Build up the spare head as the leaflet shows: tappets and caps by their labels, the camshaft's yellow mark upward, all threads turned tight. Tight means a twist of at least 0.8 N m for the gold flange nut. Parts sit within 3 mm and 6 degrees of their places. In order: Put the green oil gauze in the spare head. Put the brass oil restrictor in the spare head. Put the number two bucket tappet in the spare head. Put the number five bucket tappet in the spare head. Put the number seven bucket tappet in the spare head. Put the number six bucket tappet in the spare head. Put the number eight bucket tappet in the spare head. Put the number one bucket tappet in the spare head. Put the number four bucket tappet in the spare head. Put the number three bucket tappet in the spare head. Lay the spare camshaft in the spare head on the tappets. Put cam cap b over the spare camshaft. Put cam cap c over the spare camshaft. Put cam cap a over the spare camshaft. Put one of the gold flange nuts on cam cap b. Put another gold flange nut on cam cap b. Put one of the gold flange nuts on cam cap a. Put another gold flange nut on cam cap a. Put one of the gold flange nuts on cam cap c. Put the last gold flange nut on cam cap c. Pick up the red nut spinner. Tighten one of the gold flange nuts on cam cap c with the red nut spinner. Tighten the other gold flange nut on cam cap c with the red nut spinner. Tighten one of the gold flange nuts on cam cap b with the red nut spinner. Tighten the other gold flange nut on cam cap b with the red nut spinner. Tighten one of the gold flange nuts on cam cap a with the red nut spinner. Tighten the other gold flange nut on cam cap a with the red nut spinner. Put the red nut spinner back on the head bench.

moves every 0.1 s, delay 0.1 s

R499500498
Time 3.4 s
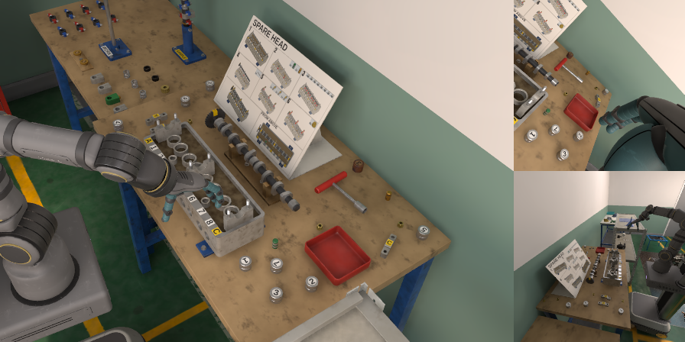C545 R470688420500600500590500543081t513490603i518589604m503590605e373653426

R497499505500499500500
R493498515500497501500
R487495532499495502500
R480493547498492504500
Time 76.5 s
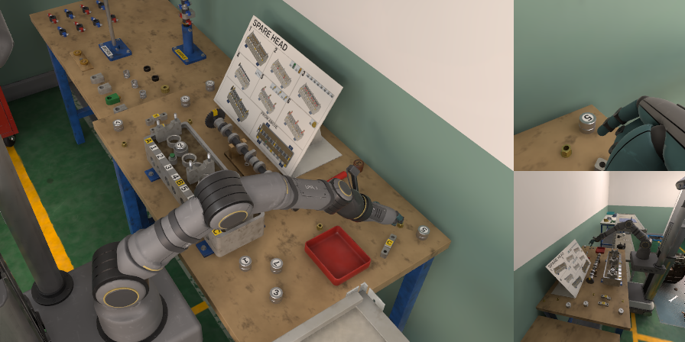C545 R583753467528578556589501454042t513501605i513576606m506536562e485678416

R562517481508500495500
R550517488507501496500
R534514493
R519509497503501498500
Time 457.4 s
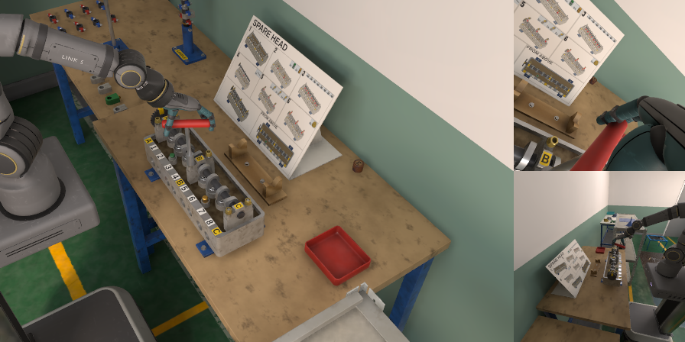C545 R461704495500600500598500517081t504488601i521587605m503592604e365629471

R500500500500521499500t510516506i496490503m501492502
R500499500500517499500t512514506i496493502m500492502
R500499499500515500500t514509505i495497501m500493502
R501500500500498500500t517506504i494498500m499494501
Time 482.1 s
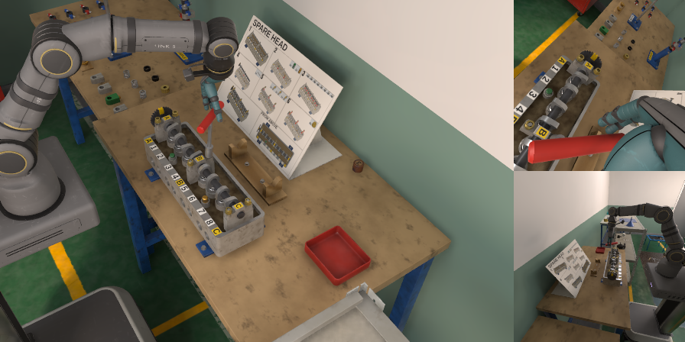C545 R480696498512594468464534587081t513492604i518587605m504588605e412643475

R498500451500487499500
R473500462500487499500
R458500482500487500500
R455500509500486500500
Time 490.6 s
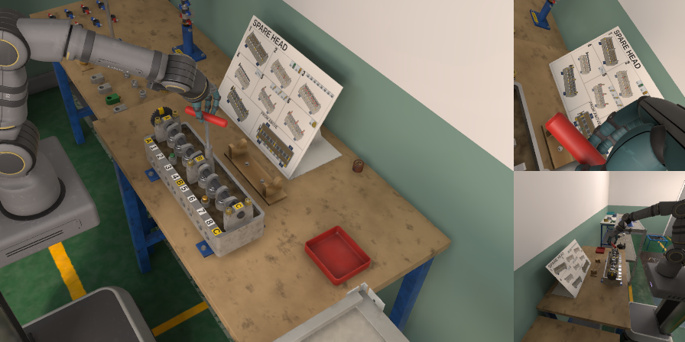C545 R471700502500600500545500589020t513523604i518553606m504557605e387631469

R501500500500499500500m500495500
R501500500i500501500m500495500
Rm500495500
Rt500501500i500502501m500499500
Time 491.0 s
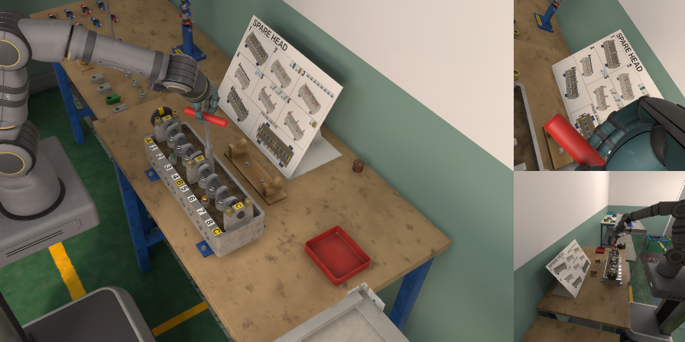C545 R471700502500600500544500590019t513521604i518554605m504552605e388631469

Rt500506499i500498499m500500499
Rt500509498i500497498m500500499
Rm500498499
Ri500497500m500496499
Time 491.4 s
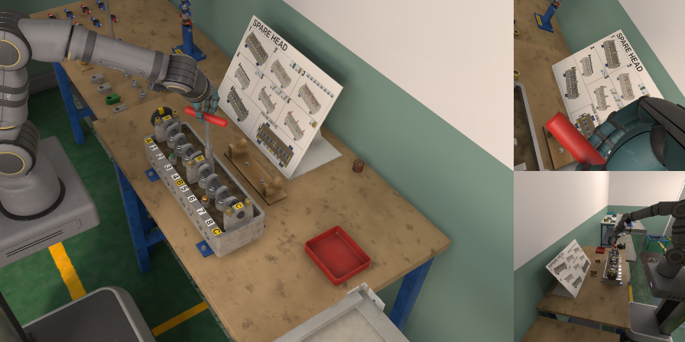C545 R471700502500600500544500590016t513524604i518553605m503552605e388631469

Ri500496500
Rt501511497i499493498m500494497
Rt501516495i499490496m500492497
Rt501517495
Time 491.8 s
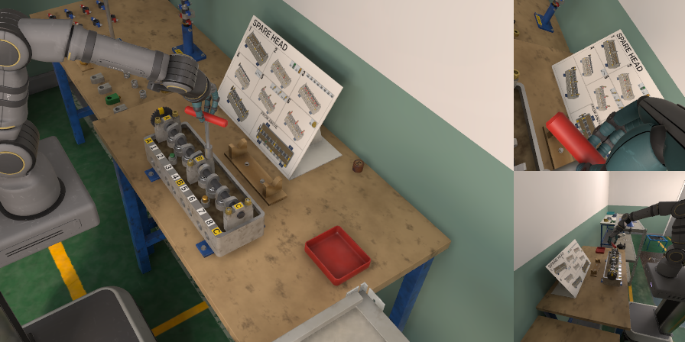C545 R471700502500600500544500590015t513524604i517552605m503552605e388631469

R500499500
R500493500i500491497
R500486500
R497478502502497499500
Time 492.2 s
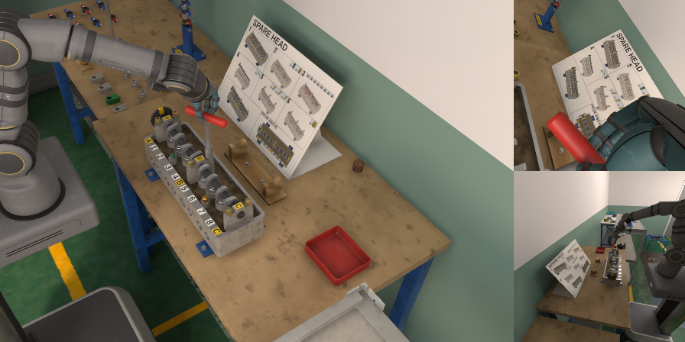C545 R471700502500600500544500590014t513524604i517552605m503551605e388631469

R492473504504492498500
R483473509507487497500
R474476513509483497500
R466482517510480497500
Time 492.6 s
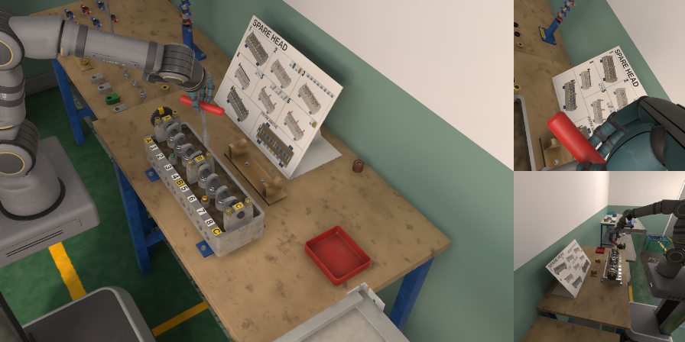C545 R468692504502600505536495593014t513525604i517552605m503551605e385630469

R462487520511479498500
R460492521512479498500
R460495522512479499500
R460500522512479500500
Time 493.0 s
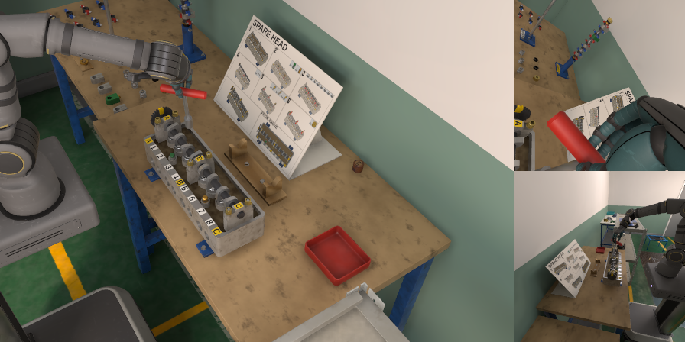C545 R456688510503599517514483598014t513525604i517552605m503551605e379629468

R460504522512479501500
R463510520511479501500
R467516518511480501500
R476520513509483502500
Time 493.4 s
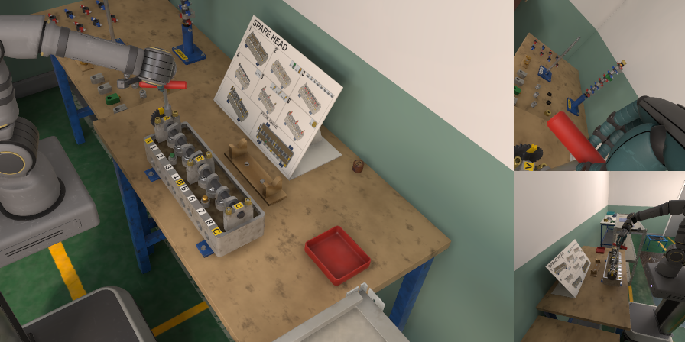C545 R442690519497595530489470595014t513525604i517552605m503551605e377629468

R485521508507488502500
R493517504
hold
R500505500
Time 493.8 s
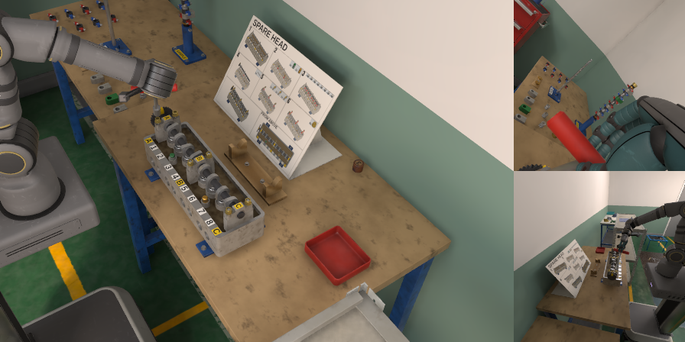C545 R439696521492593535480464591014t513525604i517552605m503551605e380629469

hold
hold
Rt500516494
hold
hold
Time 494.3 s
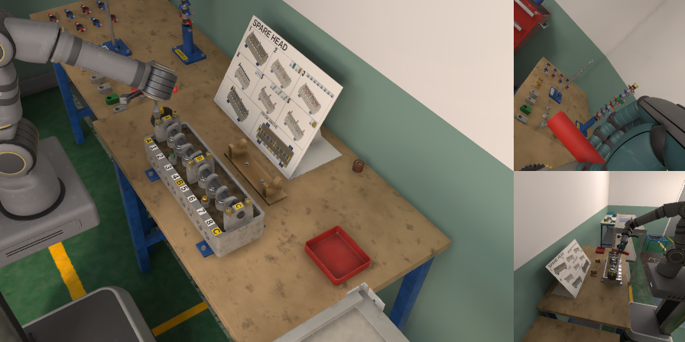C545 R439696521492593535480464591014t513525604i517552605m503551605e381629469

hold
R501499500
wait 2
R501499499499498498500
R500499499499496497500
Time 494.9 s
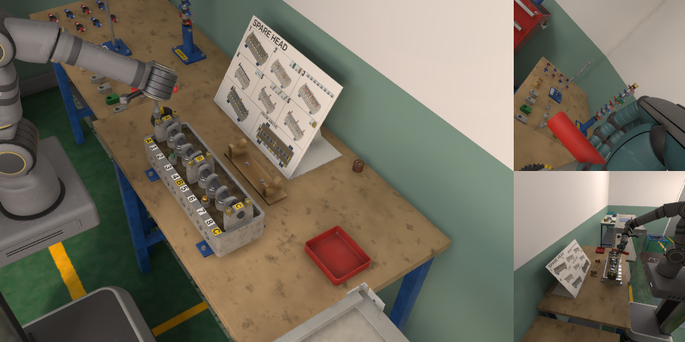C545 R439696521492593535480464591014t513525604i517552605m503551605e381629469

R499499499499494496500t500516495m501492496
R499500499499494496500
R499502499
R500505499
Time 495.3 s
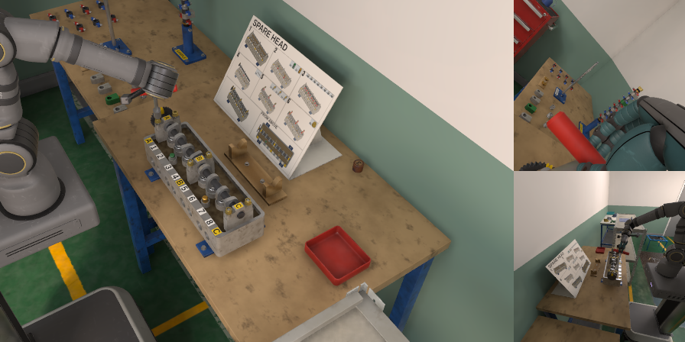C545 R438696521494594534474466590014t513524604i517552605m503551605e381629469

R500505500
R500504501
R500503502
R500502503
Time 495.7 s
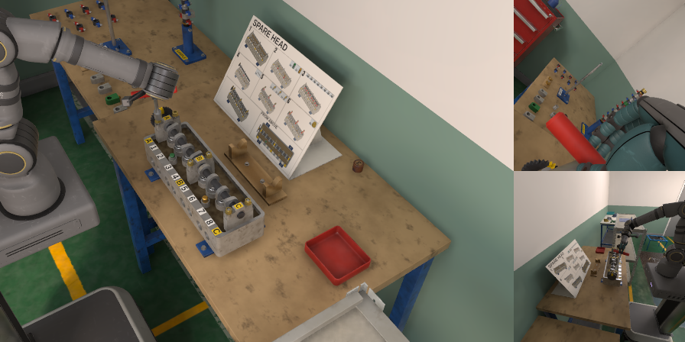C545 R438698521494594533472466590014t513524604i517551605m503551605e382629469

R500502504
R499501504
R499499506498500499500
R498498507496500499500
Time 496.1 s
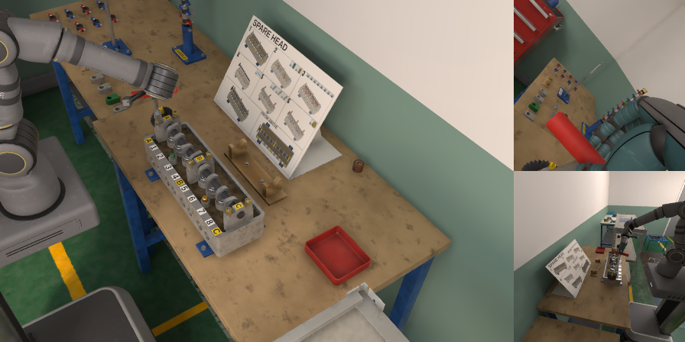C545 R438699522494594533472467590014t513524604i517551605m503551605e382629469

R498497510493500498500
R498496512490500498500
R497496514488500497500
R497495516487500496500
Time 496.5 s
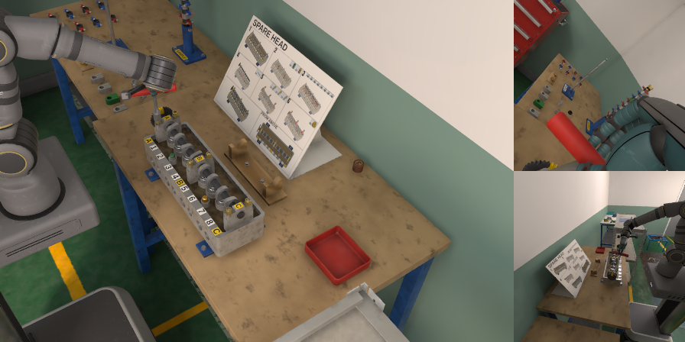C545 R437698524496596527472473592014t513524604i517551605m503551605e381629470

R496496516487500496500
R496497517487500496500
R496498516487500496500
R497498516488499497500
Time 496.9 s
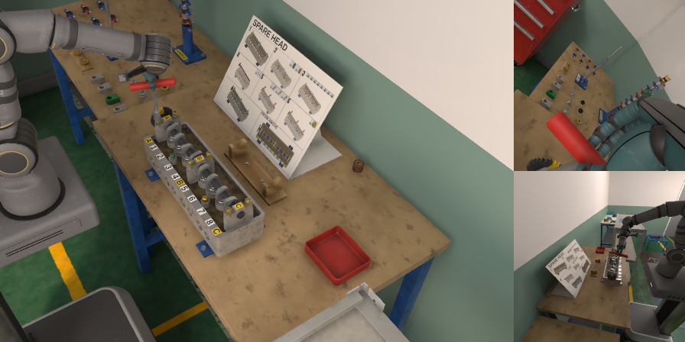C545 R436697530499599511471489595014t513524604i517551605m503551605e379629471

R498499513490495497500
R498499510492493497500
R499500506495500498500
R499500503498510499500
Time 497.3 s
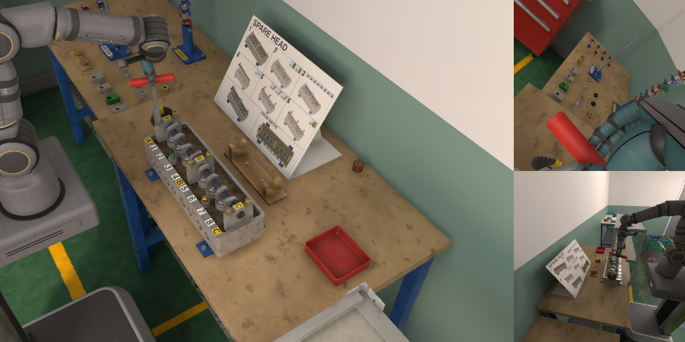C545 R435697533502600500466501594014t513524604i517551605m503551605e381629472

R500500501499518500500
R501500500500521500500
R501500500500518500500
R501501500500514500500
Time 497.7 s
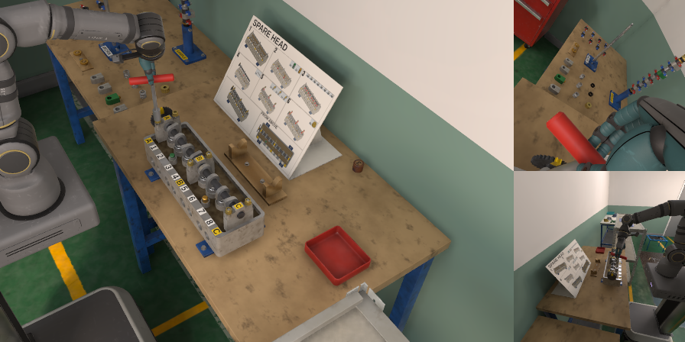C545 R435697534503600498480503598014t513524604i518551605m503551605e378629471

hold
R501502500500504500500
R501501500
hold
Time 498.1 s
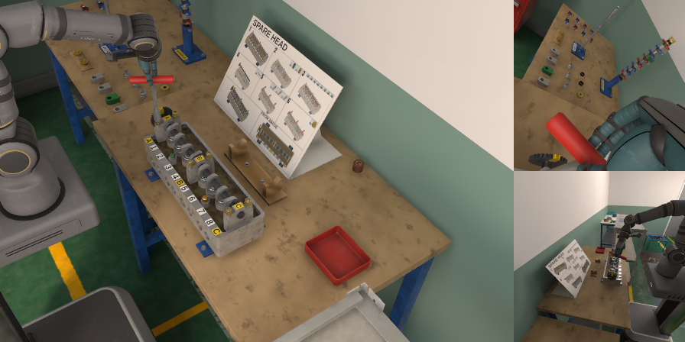C545 R435698534502600497493503600014t512524604i518551605m503551605e375629470

hold
Rt500513496i500494498m500494497
Rt500504499i500498499m500498499
Rt500499500i500501500m500501500
Rt500499500i500501500m500501500
Rt500498500i500502500m500502500
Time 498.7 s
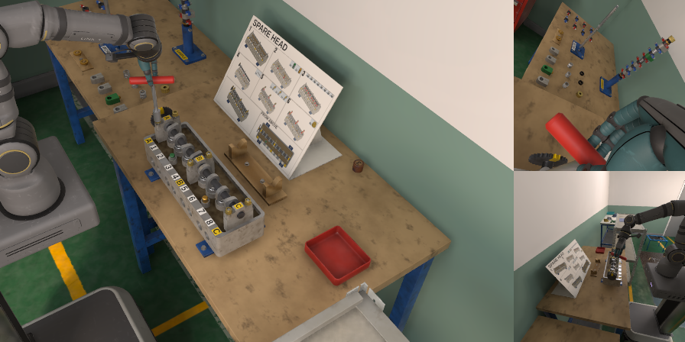C545 R435698534502600497493503600016t512523604i518552605m503552605e375629470

Rt500498500i500503500m500503500
Rt500494500i500506500m500507500
Rt500489500i500512501m500513500
Rt500485500i500516501m500517500
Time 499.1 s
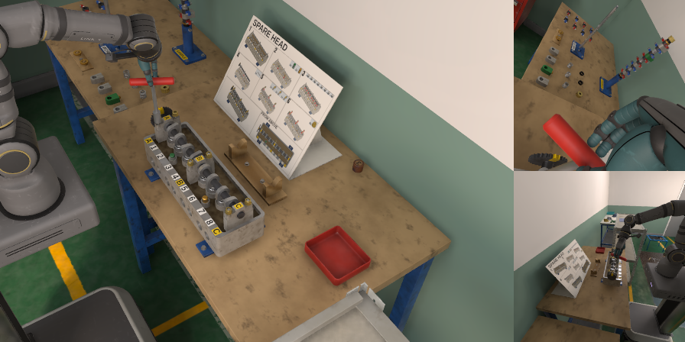C545 R435698534502600498493503600022t512521604i518555605m503555605e375629470

Rt501482500i500519500m500519500
Rt501481500i500519500m500519500
Rt501483500i500515500m500517500
Ri500509500
